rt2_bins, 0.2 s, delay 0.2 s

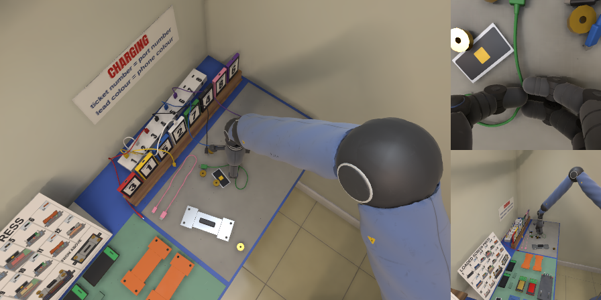R 324 -938 829, 2 7 -100, -24 -97 -7, 0, tips 0 -10 159, 15 6 160, -15 5 160. Base. Camera 427 -610 1880, -8 -35 -94, -98 19 1

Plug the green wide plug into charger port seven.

0 110 122 129 127 127 149 255 128 128 128 128 128 128 128 128 128 128 128 128
